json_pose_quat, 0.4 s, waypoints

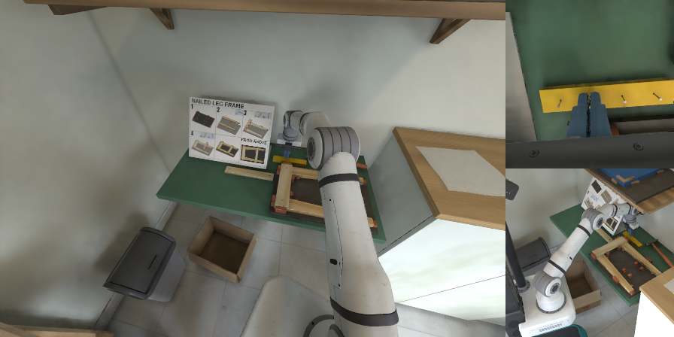R 684 376 863, 10 4 -99, 29 -96 -1, 2. Base. Head 29 47. Camera -6 190 1508, 60 33 -73, 49 -87 0
{"arm": {"position": [0.684, 0.376, 0.863], "rotation": [0.010, -0.988, -0.144, -0.050], "gripper": 0.002}, "base": [0.000, 0.000, 0.000], "head": [0.507, 0.821]}

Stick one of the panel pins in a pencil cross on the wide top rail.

{"arm": {"position": [0.682, 0.376, 0.866], "rotation": [0.006, -0.989, -0.142, -0.051], "gripper": 0.000}, "head": [0.509, 0.821]}
